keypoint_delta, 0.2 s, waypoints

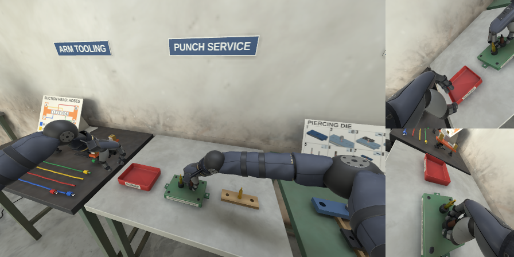R -6 500 431, 0 100 0, -63 0 78, 21, tips 16 29 125, 21 64 126, 4 64 126, -13 57 122, -28 59 109. L -310 386 434, 0 100 0, -43 0 -90, 30, tips 15 -24 124, 24 -70 126, 6 -69 125, -10 -40 66, -21 -39 60. Base. Camera 549, 0 46 89, 100 0 0

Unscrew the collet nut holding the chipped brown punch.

R499501502493500487511501509t500497500i500504500m500503500r500504500l500504500 L500500500498500497502500505t500500500i500500500m500500500r500500500l501500500
